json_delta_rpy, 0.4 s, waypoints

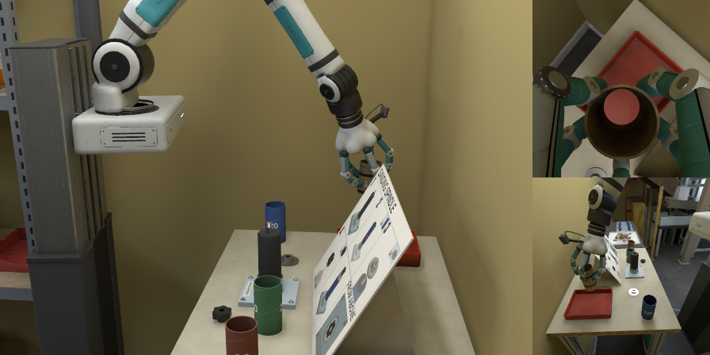R 631 15 204, 35 23 -91, -31 -89 -34, 53, tips 0 -34 146, 33 -10 146, 19 27 145, -21 29 146, -30 -9 145. Camera 393 -1379 619, -1 96 -29, 100 0 -2

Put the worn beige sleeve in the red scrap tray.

{"arm": {"position": {"x": 1.2, "y": -0.8, "z": -80.4}, "rotation": {"roll": -1.1, "pitch": 0.2, "yaw": -4.8}, "grip": 0.24, "thumb": {"thumb_x": 0.0, "thumb_y": 13.1, "thumb_z": -5.3}, "index": {"index_x": -20.0, "index_y": 3.2, "index_z": -8.0}, "middle": {"middle_x": -8.6, "middle_y": -13.0, "middle_z": -6.3}, "ring": {"ring_x": 11.7, "ring_y": -16.2, "ring_z": -7.6}, "little": {"little_x": 15.9, "little_y": 4.3, "little_z": -6.9}}}
